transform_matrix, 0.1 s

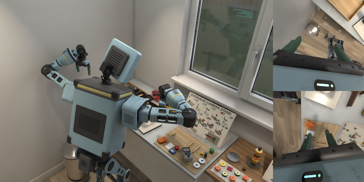R 338 -330 248, -1 -1 -100, 100 8 -1, 45. L 333 420 405, 0 1 -100, 1 -100 -1, 110. Base. Camera -996 -820 1370, 73 40 -55, 48 -88 0
right matrix: -0.079 0.997 -0.006 0.338 0.997 0.079 -0.012 -0.330 -0.011 -0.007 -1.000 0.248; gripper: 0.045
left matrix: 1.000 0.006 0.003 0.333 0.006 -1.000 0.009 0.420 0.003 -0.009 -1.000 0.405; gripper: 0.110
base: 0.000 0.000 0.000

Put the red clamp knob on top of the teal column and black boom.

right matrix: -0.166 0.986 -0.009 0.321 0.986 0.166 -0.020 -0.370 -0.019 -0.012 -1.000 0.219
left matrix: 1.000 0.007 0.003 0.333 0.007 -1.000 0.010 0.420 0.003 -0.010 -1.000 0.405
